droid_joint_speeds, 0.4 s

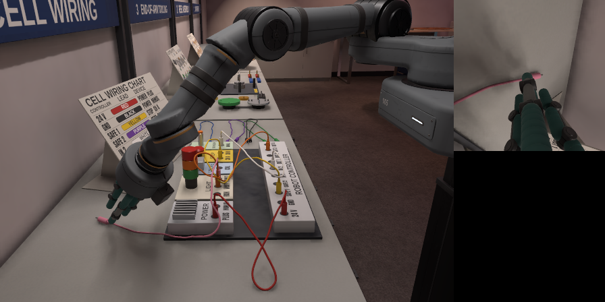R joints 53 -80 84 54 -76 44 -50, 733 -18 53, 54 -35 -77, 80 52 32, 28. Torso joints 861. Base. Camera 474 678 475, 1 -93 -37, -100 0 -2

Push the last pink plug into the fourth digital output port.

[0.04, -0.02, 0.16, -0.16, -0.22, 0.00, 0.12, 0.78, 0.000, 0.000, 0.000, 0.000]
